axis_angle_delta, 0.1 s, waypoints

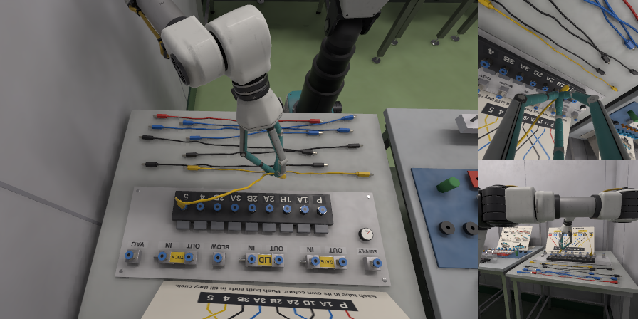R 539 -302 123, 35 25 -90, -3 97 25, 0, tips 0 -4 199, 3 4 200, -5 5 200. Base. Camera 762 -381 654, -43 0 -90, 3 100 -1

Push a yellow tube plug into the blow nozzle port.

position: 0.9 -1.9 0.5; rotation: -0.54 -0.54 0.65 13.5; gripper: 0.3; thumb: 0.0 1.0 -0.3; index: -1.2 -0.8 -0.5; middle: 1.3 -0.9 -0.5
base: 0.0 0.0 0.0
